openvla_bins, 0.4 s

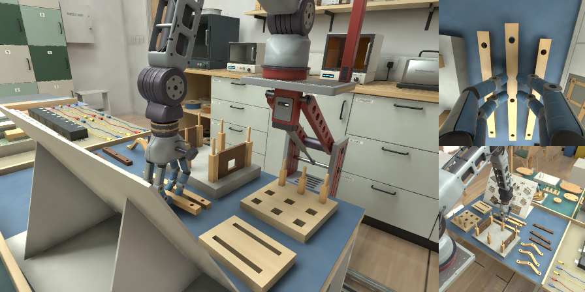R -122 111 609, -3 93 36, -59 28 -76, 11, tips 19 -13 146, 18 15 146, -18 14 146, -18 -13 146. Base. Camera 356, 3 -93 -36

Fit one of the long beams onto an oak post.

129 93 113 128 128 128 0 128 128 128 128 128 128 128 128 128 128 128 128 128 128 128
